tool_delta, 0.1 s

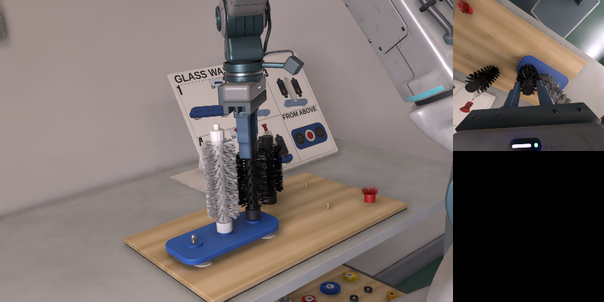R 20 262 861, 0 100 0, -30 0 -95, 33. Camera 434, -2 29 96, 100 7 0

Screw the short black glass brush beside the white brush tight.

R500500500501500468500
